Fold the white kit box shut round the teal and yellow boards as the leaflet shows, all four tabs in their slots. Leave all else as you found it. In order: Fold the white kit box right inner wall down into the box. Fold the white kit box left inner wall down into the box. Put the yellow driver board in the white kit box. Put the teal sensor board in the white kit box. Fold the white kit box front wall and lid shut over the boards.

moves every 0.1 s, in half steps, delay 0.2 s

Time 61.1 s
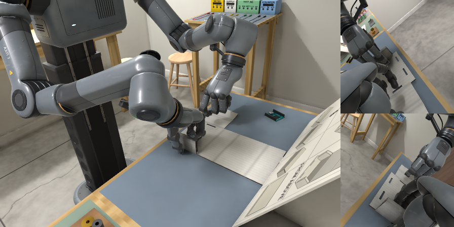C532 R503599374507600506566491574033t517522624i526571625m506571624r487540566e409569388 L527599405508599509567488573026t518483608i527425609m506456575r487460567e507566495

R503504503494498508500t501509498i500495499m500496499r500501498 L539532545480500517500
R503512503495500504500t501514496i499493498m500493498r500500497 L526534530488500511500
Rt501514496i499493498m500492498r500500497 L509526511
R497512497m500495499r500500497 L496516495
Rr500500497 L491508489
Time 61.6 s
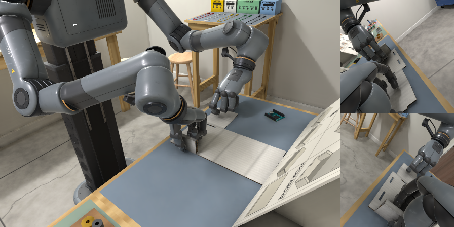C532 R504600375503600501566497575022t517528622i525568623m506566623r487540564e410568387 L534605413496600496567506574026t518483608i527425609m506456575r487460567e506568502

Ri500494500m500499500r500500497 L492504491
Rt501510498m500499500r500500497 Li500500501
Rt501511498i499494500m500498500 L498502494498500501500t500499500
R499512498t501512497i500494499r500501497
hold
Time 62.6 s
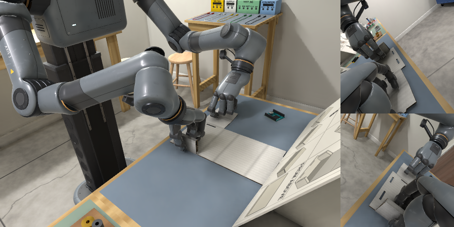C532 R503600375503600502566497575016t517530623i525564624m506561623r487542557e410568387 L533606412499600498567502574027t517484608i527425609m506456575r487460567e505568502

Ri500500501r500500502 L491482489504500499500
L489482488506502498500
Rm500501500 L487482482508502493500
Rt500503499r500499501 L487482479509500492500t500496498
Rt500502499i500502500m500501500r500499502 L483484475508500493500t500496498
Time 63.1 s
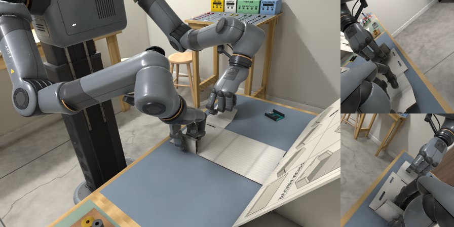C532 R503599375503600501566497575018t517528623i525562624m506563624r487542559e410568387 L532602411503600504567495574028t517484608i527424609m506456575r487460567e507567500

Ri500503501 L479490473506502495500t500496498
Rt500502500m500501501r500499503 L476498473
Rt500505499i500502501m500500501 L478504474
Rt501507499i500501501m500499500r500500499 L486510481
hold
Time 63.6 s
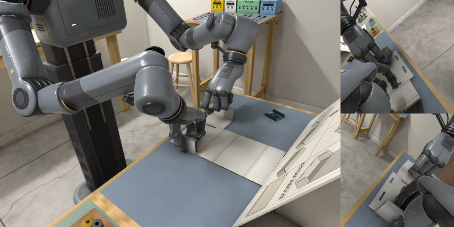C532 R503599375503600501566497575019t517527623i525562624m506564624r487541562e410568387 L528597406509599508567488574026t517482607i527424609m506456575r487460567e508565496

Rt501505499 Lt501500501
Rt500503499i500501500
Rt500502500m500501500r500500501 L501512502t501502502
Rt500501500i500502501r500500502 L511506509494500508500
R500512500t500502500 L521498518483500517500t501503503
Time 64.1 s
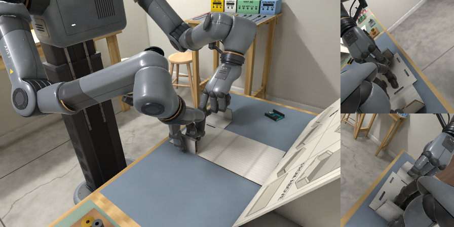C532 R503599375503600501566497575018t517529623i525563624m506563624r487541560e410568387 L527597404509599508567488573023t517480606i527424609m506456575r487460567e508565494

Ri500501501r500500502 L527488524471500528500
L528480526462500533500t500502502
Rt500502500i500503501 L528476526461500534500t499501500
Rr500500501 L527476522461500534500t499500499
Rt500502500 L519484513471500525500
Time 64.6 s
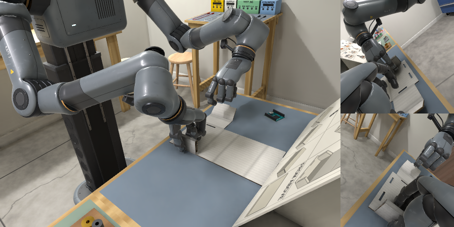C532 R503599375503600502566497575019t517528624i525562624m506564624r487541563e410568387 L531593409488598486566519573027t518483609i527424609m506456575r487460567e506568500

Rr500499502 L510494505
R499512498m500501501 L503500497
hold
Rt500501500
Rr500500501
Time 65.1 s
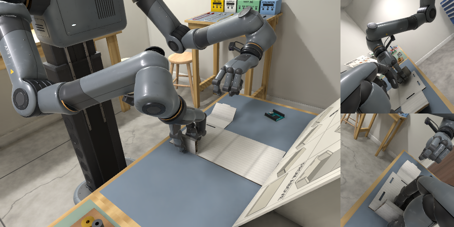C532 R503599375503600502566497575019t516527624i525562624m506564624r487540565e410568387 L534590410475592470562539568027t517483608i527424609m506456575r487460567e505569502

hold
Lt500503505i500496507m500500506
Lt500511513i501485514m500493526
Lt500523515i502475514m500468544
Lt500526509i502476507m500444542
Lm500449523
Lm500466506
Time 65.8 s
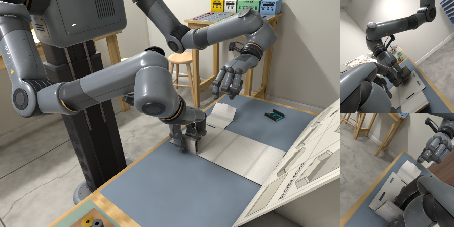C532 R503599375503600501566497575020t516527624i525562624m506564624r487540566e410568387 L534590410475592470562539568049t517494620i528408623m506450602r487460567e505569502

Lt500503499m500484499
Li500498499
L500504500498500501500t500497501i500503501m500503500
L503510503t500495502m500505500
L504514505t500491501i500504500m500508500
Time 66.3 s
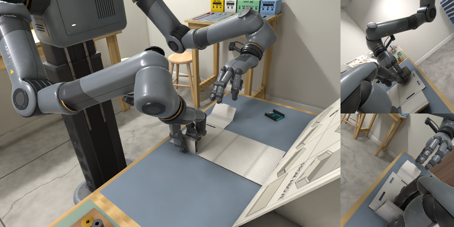C532 R503599375503600501566497575020t516527624i525562624m506564624r487540566e410568387 L534590410475592470562539568096t517512622i529396624m506394625r487460567e505569502

L504516505t500492501i500503500m500504500
L504516505500500503500t500491500i499506499m500507500
L504516505t500495500i500506498m500511500
L504516502t500493500m500512500
L503514500t500490500i499506499m500512500
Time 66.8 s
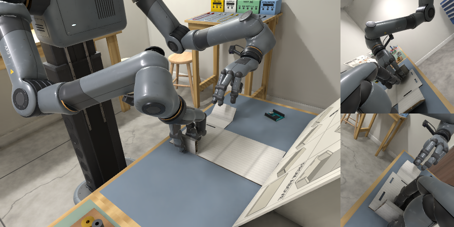C532 R503599375503600501566497575020t516527624i525562624m506564624r487540566e410568387 L534593412474591469562540567082t517502624i528405627m506402625r487460567e504569503

L499514498t500488500i499510500m500512500
L497514497t500489500i499513500m500511500
L498514494t500490500i499512500m500506500
L499512493t500490500i499512500m500505500
L499510493t500491500i500505500m500505500
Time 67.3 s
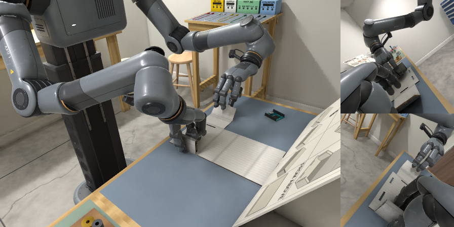C532 R503599375503600501566497575020t516527624i525562624m506564624r487540566e410568387 L534597412473591469562541567052t517488624i527418625m506421625r487460567e504570503

Lt500498500i500505500m500505500
Lt500497500i500503500m500505500
Lt500498499m500502499
Lt500500499i500501500m500501500
Lt500496500i500505500m500505500
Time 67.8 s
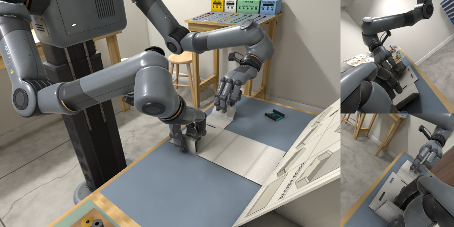C532 R503599375503600501566497575020t516527624i525562624m506564624r487540566e410568387 L533598411473591469562541567033t517479624i526429625m506429625r487460567e503570503

Lm500504500
Li499505500m500505500
Lt500496500i499505500m500505500
Lt500496500i499505500m500505500
Lt500496500i499506500m500505500
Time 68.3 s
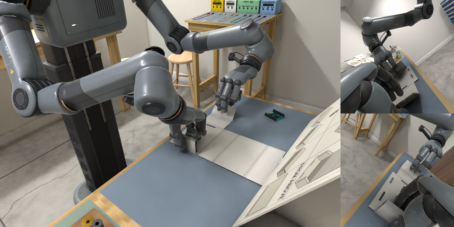C532 R503599375503600501566497575020t516527624i525562624m506564624r487540566e410568387 L533598411473591469562541567023t517474624i525436625m506434625r487460567e503570503

Lt500496500i499506500m500505500
Lt500496500i499506500m500505500
Lt500495500i499506500m500505500
Lt500495500i499505500m500505500
Lt500495500m500505500
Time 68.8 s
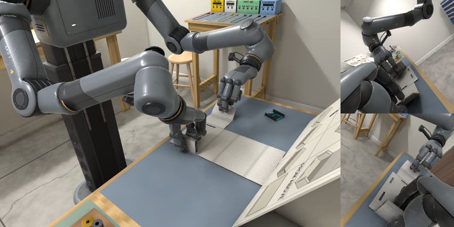C532 R503599375503600501566497575020t516527624i525562624m506564624r487540566e410568387 L533598411473591469562541567009t517468624i524444625m506442625r487460567e503570503

Lt500498499i500503499m500501499
Lt501488496i499508497m500505497r500500498
Lt502478491i499513494m500509494r500500497
Lt503473488i499516493m500511494
L498494494505500496500r500500497e498502494
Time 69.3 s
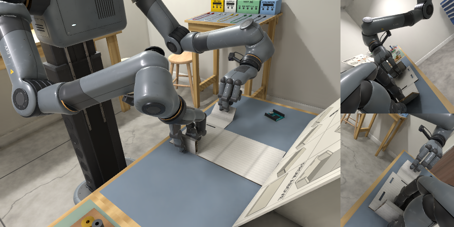C532 R503599375503600501566497575020t516527624i525562624m506564624r487540566e410568387 L533598411473591469562541567000t517464623i524448625m506447624r487460566e503570503

L494482490512500489500i499516493m500511495r500500497
L488472484518500484500
L487470482521500482500i499517492m500511494r500500497
L484472479524500479500
L482476479526500478500
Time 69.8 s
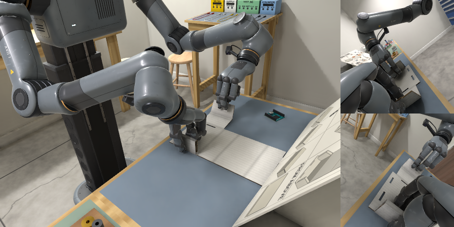C532 R503599375503600501566497575020t516527624i525562624m506564624r487540566e410568387 L532595409481596478565529571000t517462622i524448625m506448624r487460561e504570501

L479478476524500479500t504476490i499516493r500499497
L476478473524500479500
L474482470526500478500
L474486467524500479500
L486494481511500491500t504477490i499517492r500498499
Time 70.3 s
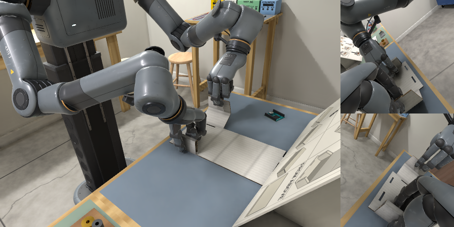C532 R503599375503600501566497575020t516527624i525562624m506564624r487540566e410568387 L527589404501600501567498574000t517461622i524448625m506448624r487459557e508565496

L503504500492500507500
L516510515480500517500
L520514520477500520500
L520516520477500520500
R500512497500500503500 L519516518479500518500t504479492i499515494
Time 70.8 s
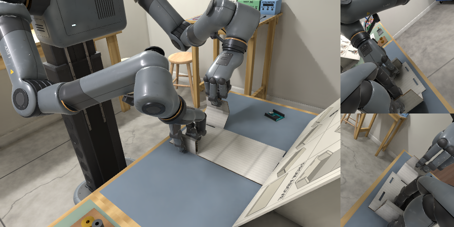C532 R503599375503600501566497575019t516527624i525562624m506564624r487540566e410568387 L526588403501600500567499574000t517461622i524448625m506448624r486457556e509564494

L515512511485500513500t502490497i499507498m500505498
Lt500501500i500500499m500499500
L504504499500500503500i500499500
Lt500501499i500496500m500498499
Lt500500499i500500499m500497500
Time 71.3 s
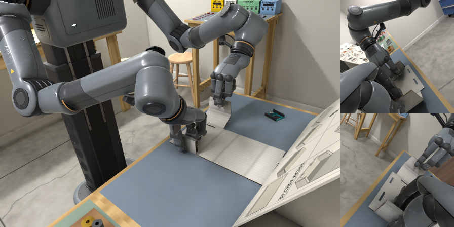C532 R503599375503600502566497575019t516527624i525562624m506564624r487540566e411568387 L529590406490599488566516573000t517464623i524448625m506447624r486457556e506567499

R499512498 Lt500502499i501494499m500496500
Lt500509500i501484499m500490500r500502504
Lt500510501i502483499m500491501r500501505
Lt500508501i501489500r500501505
Lt500501501i500498500r500501506
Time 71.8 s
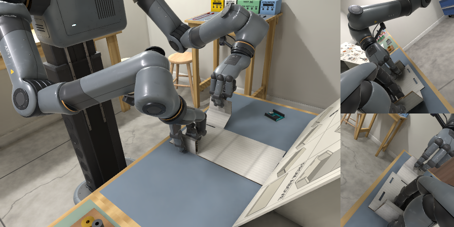C532 R503599375503600502566497575020t516527624i525562624m506564624r487540566e410568387 L529590406490599488566516573014t517470622i525440624m506440624r487458558e506567499

Lt500497500
Lt500497500r500501504
Li500501500
hold
Lr500500501
L503512503492500507500
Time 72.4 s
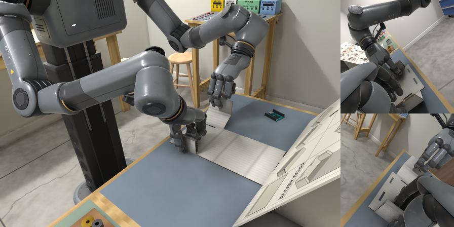C532 R503599375503600502566497575020t516527624i525562624m506564624r487540566e410568387 L529590406490599488566516573021t517472623i525435624m506435625r487459566e506567499

L505526506485500513500
L507534505480500517500
L503532500479500518500
L500530497479500518500
L499528493482500516500
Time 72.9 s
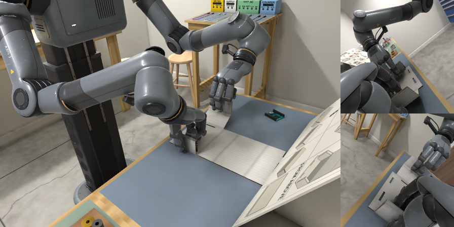C532 R503599375503600502566497575020t516527624i525562624m506564624r487540566e410568387 L529595406480595477564530570021t517472623i525435624m506435625r487459567e504569501

L496522493488500511500
L498512494
Lt500497500r500501501
Lt500498500m500501500
Lt500499500i500504500m500505500r500500501
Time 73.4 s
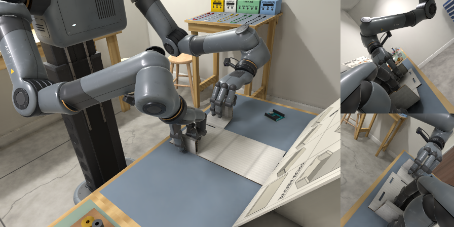C532 R503599375503600502566497575019t516527624i525562624m506564624r487540566e410568387 L529599405472590466560544566023t516475624i525435624m506435625r487459566e501571500

hold
Li500504500m500505500
Li500505500m500505500
Lm500505500
Li500505500m500506500
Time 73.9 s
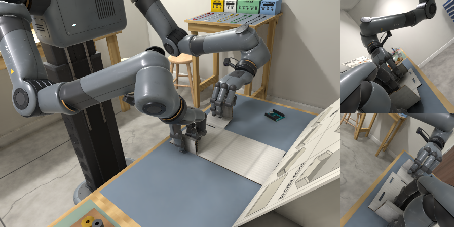C532 R503599375503600502566497575019t516527624i525562624m506564624r487540566e411568387 L528599405472590466560544566019t516475624i525439624m506441625r487460567e501571500

Li500505500m500506500
Li500505500
Lt500496500m500501500
Lt501489498i500503499m500503498r500500499
Lt502479494i500506496m500507495r500500497
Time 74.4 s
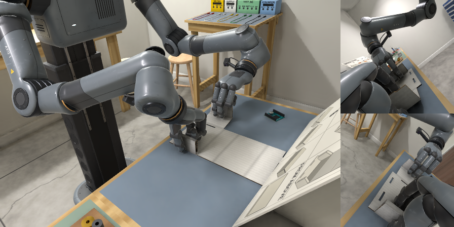C532 R503599375503600502566497575019t516527624i525562624m506564624r487540566e410568387 L528599405472590466561544566012t516476624i524446625m506449625r487460567e501571500

Lt503470489i499510494m500511492
Lt503471489i499509495m500509494r500500497
Lt503473490m500507497r500500497
Li500505499m500507497
L496502493501500502500r500500497
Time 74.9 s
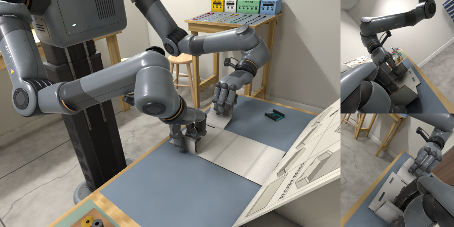C532 R503600375502600501566497575019t516526624i525561624m506563624r487540566e410568387 L529600406472590466561544566000t517469622i523454620m506454621r487459562e501571501

L495502491509500495500
L494500490519500486500r500499497
L492500488526500478500
L492500488527500476500
L494500490528500478500i500505497m500508496r500499499e509492486
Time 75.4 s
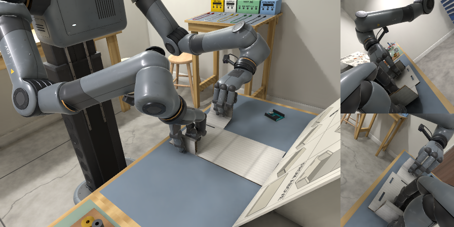C532 R503600375502600501566497575019t516526624i525561624m506563624r487540566e410568387 L529600406478594474563534570000t516468623i523454622m506454621r487459558e502570500

L495502491528500478500
L495502491527500476500
L496502493527500476500
R500512500 L498502494528498478500
L498502494528498478500
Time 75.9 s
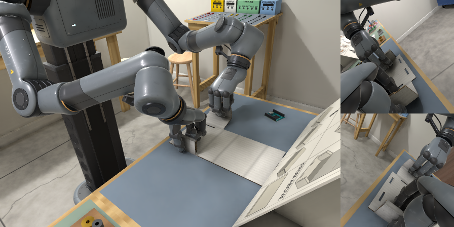C532 R503600375503600502566497575020t516526624i525561624m506564624r487540566e410568387 L528600405500600499567501574000t516468623i523454621m506454621r486458557e505568497

L498504494528500478500
L498506494527500476500
L499506496527498476500
R500512500 L499504496528498478500
L500504497521500484500t504474490i499509496m500512494r500499500
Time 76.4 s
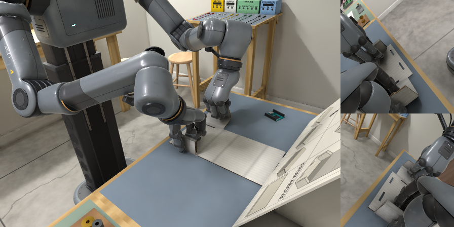C532 R503599375503600502566497575020t516527624i525561624m506564624r487540566e410568387 L528600405521595523564469570000t516468623i524453622m506453622r486458557e509564491

hold
L504502502
L504502502500498500500
hold
hold
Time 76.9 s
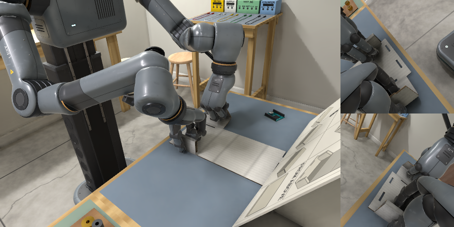C532 R503599375503600502566497575020t516527624i525561624m506564624r487540566e410568387 L528600405529589534560455566000t516467623i524453622m506453622r486457557e510561486

L502502499
L499500496
R499512498 L496498493
L494498490
hold
L495502491
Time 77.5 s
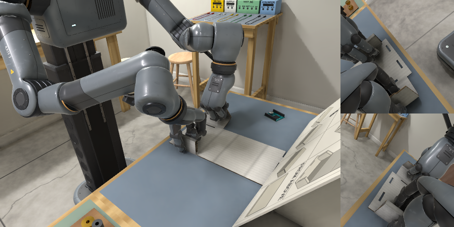C532 R503600375503600502566497575019t516527624i525561624m506564624r487540566e411568387 L528600405529589534560455566000t516468623i523453622m506454622r486457557e510561486

hold
hold
L499498496489500509500
L503494500479500518500
L503494503474500522500
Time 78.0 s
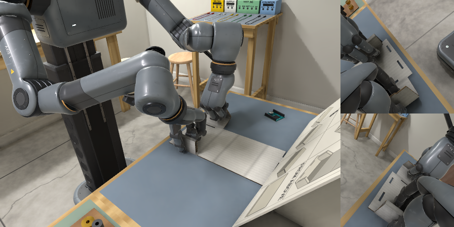C532 R503600375503600501566497575019t516526624i525561624m506563624r487540566e411568387 L527600404530589535559454566000t516468623i523454622m506454622r486457557e510561485

L503494503476500521500
L504494505476500521500i499509496m500512493
L505492503476500521500t503480493i499507497m500509494
Rt501502499 L504490502482500516500t501493498i500502499m500503498
L503486500488498511500t500501500i500500499m500499500
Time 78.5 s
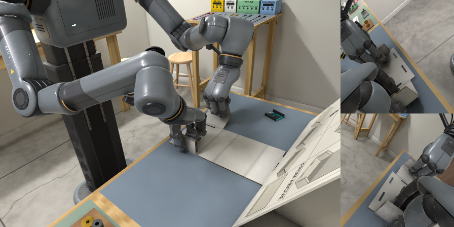C532 R503600375503600502566497575020t516527624i525561624m506564624r487540566e410568387 L527598405513598515565480573000t516468623i523454622m506454623r486457557e509564493

R500512500 L504482502489498509500t500501500i500499500m500499500
L505476503488500511500
L507460508483500514500t500500499
L511448512479500518500t500503500i500496500m500497500
L519458518474500522500t500509500i501486501m500485501r500502504
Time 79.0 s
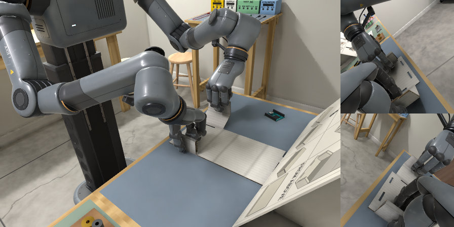C532 R503599375503600502566497575020t517527624i525561624m506564624r487540566e410568387 L527593405502600502567498575002t516470623i524452622m506452623r486457557e507566496

L524480524473500524500t501513500i502479502m500479500r500501505
L527498527473500524500t501508501m500484501r500501505e482514519
L529510530473500524500t500502500i501490501m500489501r500501505e482514516
L533522538473500524500t500497500i500496500r500501505e486512517
R499512498 L536528541474500522500i500498500r500501504
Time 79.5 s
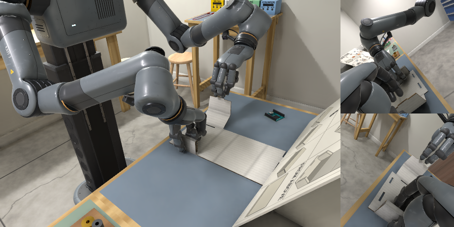C532 R503600375503600502566497575019t517527624i525561624m506564624r487540566e410568387 L531584409483596478564528572031t517481623i525433624m506434623r487458561e505568501

L525520526485500513500
L509508508
L502502499501500502500
L500502497
Rt500503500
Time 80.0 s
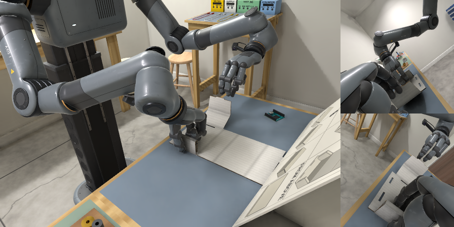C532 R503600375503600502566497575019t517527624i525561624m506564624r487540566e410568387 L537588416469587462558549565032t517478623i526429624m506429625r487459566e503570504

Rr500500499 L500504497
L494518490497500503500
L486530481495500504500
L481528472492500507500
Rt500502499 L477518467491500508500
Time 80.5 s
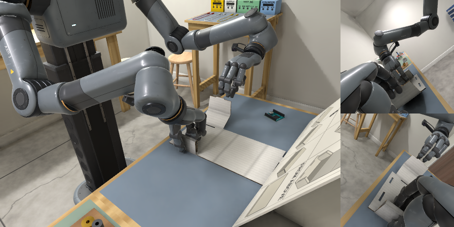C532 R503599375503600502566497575019t517527624i525561624m506564624r487540565e410568387 L536590415468587462558550565032t517478623i526429624m506429625r487459566e503570504

L474512464492500507500
L473510466495500504500
Rr500500501 L474510467
L475514469503500497500
Rt500503500 L477514470511500491500
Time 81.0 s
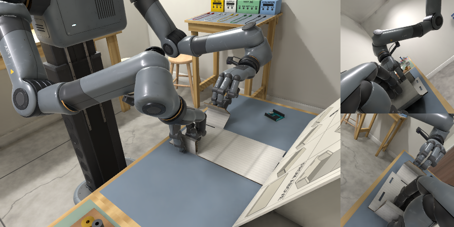C532 R503599375503600502566497575019t517527624i525561624m506564624r487540565e410568387 L529594407463582456555557561032t517478623i526430624m506429624r487459566e499572500

Ri500503501r500500499 L480512475518500484500
L486506481524500479500
L490502485527500476500t500498500
L492500488527500476500
Rt500502499 L492500488528500478500t500497500
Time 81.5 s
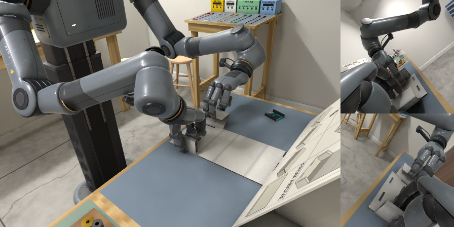C532 R503599375503600502566497575019t517527624i525561624m506564624r487540565e410568387 L524597401472590467560543567034t517479623i526429624m506429624r487459566e498572497

L492500488528500478500t500497500
L494500490527500476500t501494499i500502500m500502499r500500499
Ri500504501r500500501 L496504493529500475500t501493499m500503499r500500497
Ri500503501 L500508497527500479500
Rt500503500r500501500 L502506499515500487500r500500497
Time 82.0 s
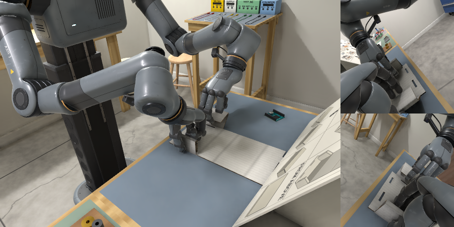C532 R503599375503600502566497575019t516527624i525561624m506564624r487540565e410568387 L523598399493599491566511574034t517480624i526429624m506429624r487459566e502569494

Rt501504500m500500501r500501499 L502502499506500495500i500502500r500500497
Rr500501498 Lt500497500i500501500m500501500
L502502499t500499500r500499499
Rt500503499m500501500 L502502499m500500501
Rt500502499r500499500 L504502502498500501500r500500501
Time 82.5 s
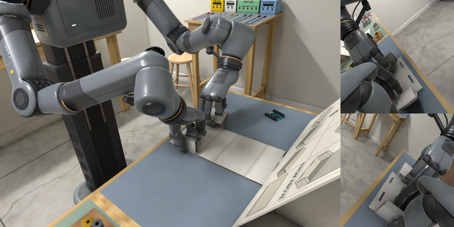C532 R503599375503600502566497575019t517527624i525561624m506564624r487541564e410568387 L523598400504600504567494574030t517477623i526430625m506431624r487459561e505567492

Rr500499501 L511500506497500503500t500499500m500500499r500501500
L516498512494500505500t500501500i500499500m500499499
Rr500500501 L516498515488500511500t500502500i500498500m500499499
Rt500504500 L516500515482500516500t500501500i500499500m500501500
Rm500499500r500500499 L517500517476500521500m500501500
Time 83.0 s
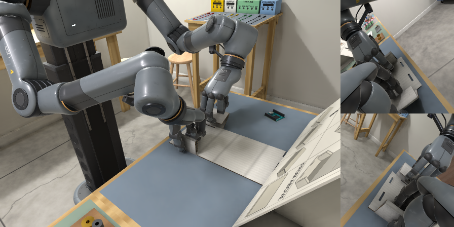C532 R503600375503600502566497575019t517527623i525562624m506564624r487540564e410568387 L525598401501600500567499574032t517478624i526429625m506429624r487460561e505567493

L517502517473500524500t500501500i500499500e482514516
R500512500 L517504517473498524500
Rt500502499m500501500 L515506514474498522500t500499500i500505500m500501500r500500505
L509510508477500520500t500499500
L507510502485500513500
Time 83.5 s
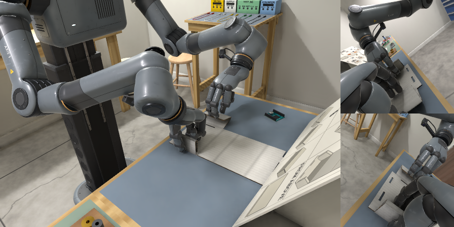C532 R503599375503600502566497575018t516528624i525562624m506563624r487540563e410568387 L527597405481596477563530571036t517479624i526428625m506426625r487460561e501571498

Rr500500501 Lt500494499i500503499m500503499
L502504499498500501500t501483496i499508497m500508497r500500498
Rt501503500 Lt502474492i499513496m500513495r500500497
Lt502477492i499513496m500513495
Rt501504499r500500499 Lt501488496i499510498m500509497r500500497
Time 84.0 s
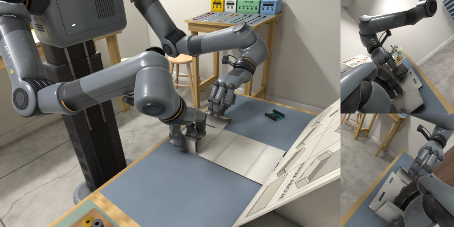C532 R503600375503600502566497575019t516527624i525562624m506564624r487540564e411568387 L528598405474591468561542568021t517469622i525433624m506430624r487460565e500572499

Rm500499500 Lt500499500i500507498m500506498r500500497
Rt500502500m500500501 L505506503506500498500t500503502i500505499m500504499
Rt500502500 L503502500512500492500t499510504i500501500m500496502r500500501
L499500496515500487500t499517505i500498500m500493503r500500504
L495500491518500484500t498526505i501490501m500486503r500500506
